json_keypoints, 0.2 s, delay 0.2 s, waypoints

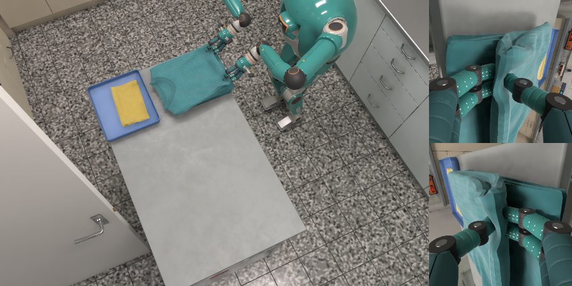R 541 -93 76, 82 1 -58, -58 -1 -82, 3, tips 0 -11 144, 12 9 145, -12 9 145. L 539 100 79, 82 1 -58, 58 0 82, 3, tips 0 10 143, 12 -9 145, -12 -10 145. Base. Camera 1048 1080 1794, -16 -37 -92, -90 43 -1
{"right": {"points": [443.2, -94.2, 144.6, 547.9, -93.2, 84.8, 534.9, -93.3, 66.3], "thumb": [0.0, -10.7, 143.8], "index": [11.5, 8.7, 144.7], "middle": [-11.5, 9.3, 144.8]}, "left": {"points": [440.7, 99.6, 148.6, 545.2, 100.4, 88.5, 532.0, 100.3, 70.0], "thumb": [0.0, 10.2, 143.2], "index": [11.5, -9.5, 144.6], "middle": [-11.5, -9.7, 144.5]}, "base": [0.0, 0.0, 0.000]}

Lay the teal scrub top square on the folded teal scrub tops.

{"right": {"points": [438.2, -94.8, 140.6, 542.1, -93.8, 79.7, 530.6, -93.9, 63.4], "thumb": [0.0, 10.1, 132.6], "index": [11.5, -6.4, 137.6], "middle": [-11.5, -4.8, 138.1]}, "left": {"points": [435.4, 99.9, 143.7, 539.0, 100.7, 82.4, 527.4, 100.7, 66.1], "thumb": [0.0, -8.5, 132.8], "index": [11.5, 5.3, 137.8], "middle": [-11.5, 4.2, 138.0]}, "base": [-0.2, 0.0, 0.000]}
